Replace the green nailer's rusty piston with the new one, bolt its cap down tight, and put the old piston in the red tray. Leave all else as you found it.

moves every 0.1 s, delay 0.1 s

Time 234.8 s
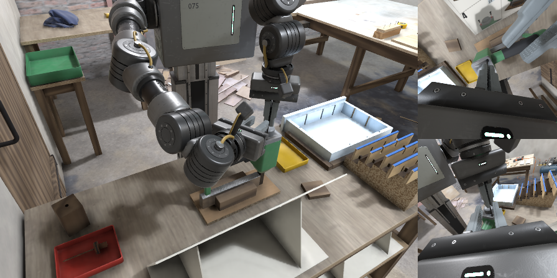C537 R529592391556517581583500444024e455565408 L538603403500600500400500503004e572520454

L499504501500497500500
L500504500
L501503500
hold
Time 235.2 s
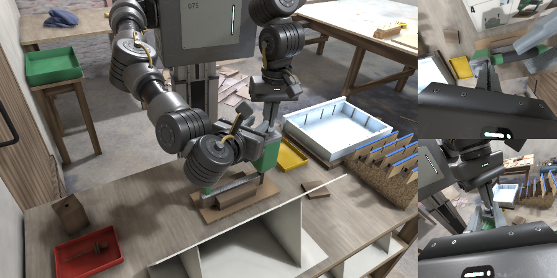C537 R529592391556517581583500444024e455565408 L538604403501600500400501496004e572521454

hold
L500501501500524500500e497493503
L499501501500547500500
L499501501500560500500
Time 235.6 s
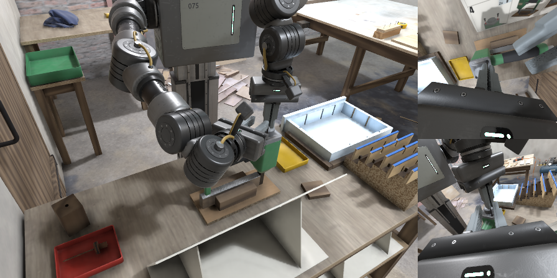C537 R529592391556517581583500444024e455565408 L538604403500600500401500517004e571519455

L499501501500561500500
L499501501500561500500e490485506
L499501501500560499500
L499501501500560499500e492491504
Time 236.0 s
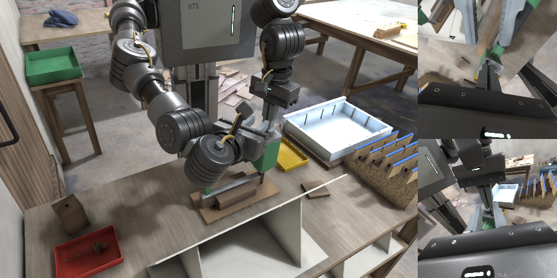C537 R529592391556517581583500444024e455565408 L537604403499600500448500585004e568513457

L500501501500561500500e498497501
L500501501501561500500e500500500
L500501501500560500500e500500500
L501501501500561500500e501501500
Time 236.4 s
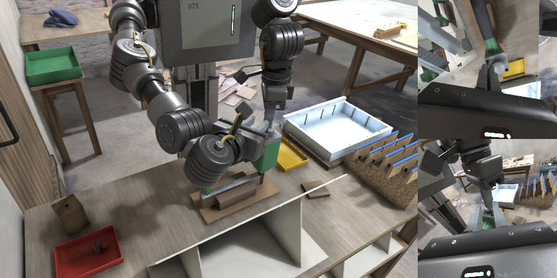C537 R529592391556517581583500444024e455565408 L537604404500600500529500596004e567512458

L501501501500561500500e502500500
L501501501500561500500e502501499
L501501501500560500500e500500500
L501501501500560500500e500500500
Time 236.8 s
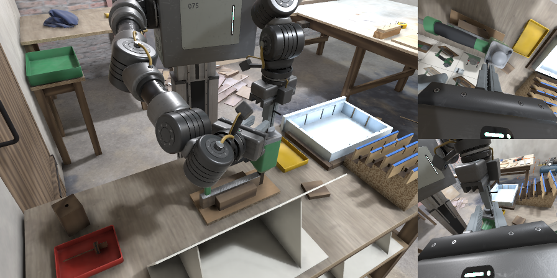C537 R529592391556517581583500444024e455565408 L538604404500600500591500541004e568512458

L501501501500560500500e501501499
L501501500500560500500e501501499
L501501500500561500500e500501500
L501501500500561500500e499500500
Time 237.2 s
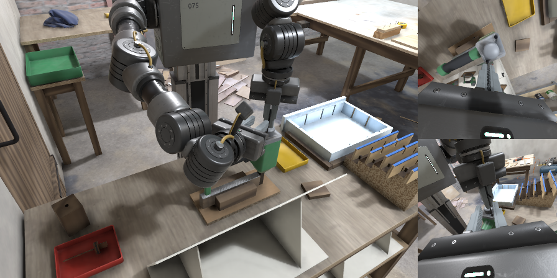C537 R529592391556517581583500444024e455565408 L538604404500600500591500458004e568512458

L501501500500560500500e499501499
L501501500501561500500e500502498
L501501500501561500500e500503498
L500501500500560500500e499501499
